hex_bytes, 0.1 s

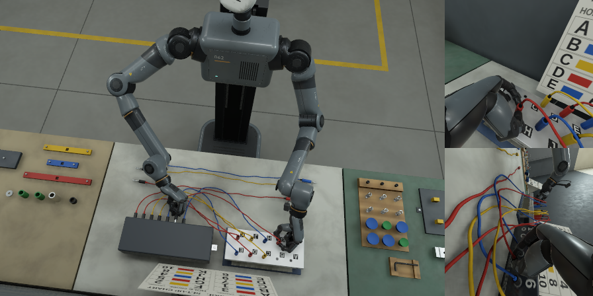R -151 1349 355, -10 69 -71, 95 -14 -27, 0, tips 16 34 123, 24 57 125, 6 44 70, -13 40 62. L 248 1294 227, -64 70 -31, -56 -16 81, 2, tips 16 -32 107, 25 -56 109, 6 -45 63, -14 -43 56. Base. Camera 1394, 2 90 44, 100 -3 0

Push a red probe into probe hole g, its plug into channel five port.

7F4805801800800800FFF80C8567D17FA7AD7C88008007F3800800800800800800800800800FFF800800800800800800800800800800800800800800800
